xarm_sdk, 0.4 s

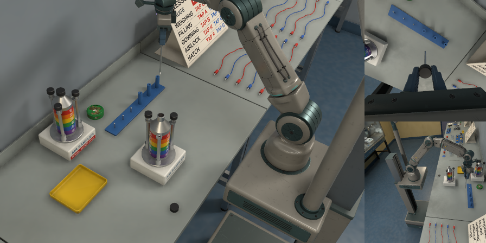R 643 -132 337, 0 0 -100, 58 -81 0, 25. Base. Camera -51 996 1249, 32 -63 -71, -85 -52 8
arm.set_servo_cartesian([642.9, -132.2, 337.4, 179.9, 0.0, 35.6])
arm.set_gripper_position(190)
base.move(0.0, 0.0, 0.0)

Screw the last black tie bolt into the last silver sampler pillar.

arm.set_servo_cartesian([623.2, -105.5, 353.7, 179.9, -0.1, 50.4])
arm.set_gripper_position(0)
